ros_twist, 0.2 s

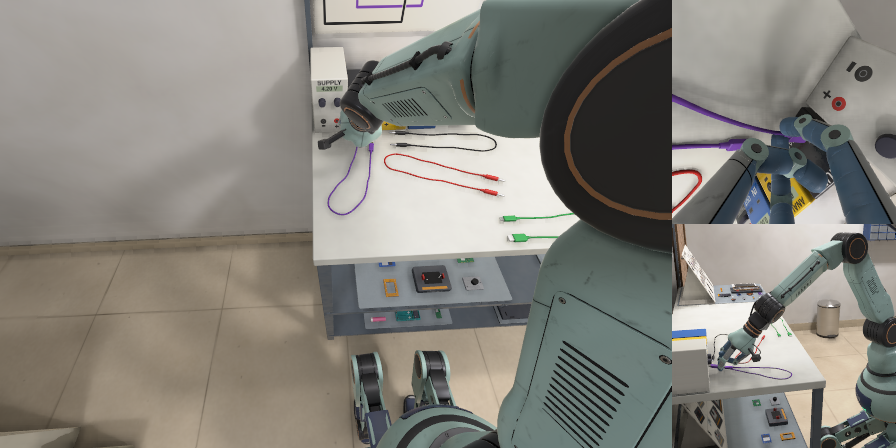R 613 118 26, 64 -3 -76, 76 -4 64, 13, tips 0 28 102, 7 0 144, -9 0 144. Base. Camera 74 205 451, 55 -4 -84, -7 -100 0

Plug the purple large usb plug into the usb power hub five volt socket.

twist: {linear: {x: 0.007, y: 0.000, z: 0.020}, angular: {x: 0.00, y: 0.00, z: 0.06}}
gripper: {position: 0.000}
thumb: {thumb_x: 0.000, thumb_y: 0.000, thumb_z: 0.000}
index: {index_x: 0.000, index_y: 0.000, index_z: 0.000}
middle: {middle_x: 0.000, middle_y: 0.000, middle_z: 0.000}
cmd_vel: {linear: {x: 0.000, y: 0.000}, angular: {z: 0.00}}
